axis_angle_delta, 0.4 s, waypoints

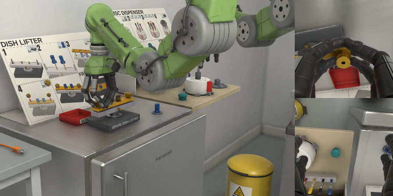R 354 -394 173, 0 0 -100, 0 100 0, 126, tips 18 -74 147, 18 74 147, -18 74 147, -18 -74 147. L 505 35 92, 0 0 -100, 31 95 0, 0, tips 18 5 145, 18 -6 145, -18 -18 146, -18 17 146. Base. Camera -213 927 422, 51 -82 -27, -85 -53 1

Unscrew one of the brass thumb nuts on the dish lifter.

right position: 0.0 0.0 0.0
left position: -0.1 -0.9 0.1; rotation: 0.00 -0.01 1.00 22.4; gripper: 0.0; thumb: 0.0 -1.5 -0.8; index: 0.0 2.2 -1.3; middle: 0.0 2.4 -1.1; ring: 0.0 -2.5 -1.2
base: 0.0 0.0 0.0
